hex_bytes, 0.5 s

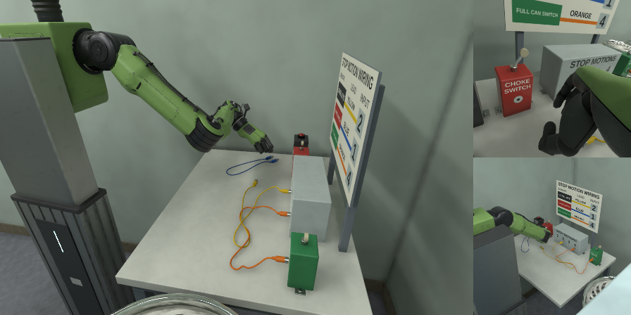R 110 445 932, 44 89 11, 52 -15 -84, 14, tips 18 26 106, 17 68 107, 7 44 74, -10 40 66. Base. Camera 1406, -1 45 89, 100 2 0

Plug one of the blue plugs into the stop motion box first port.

83E7AF8477E67DE7F1D82800800800800800800800800800800800800B7B801806
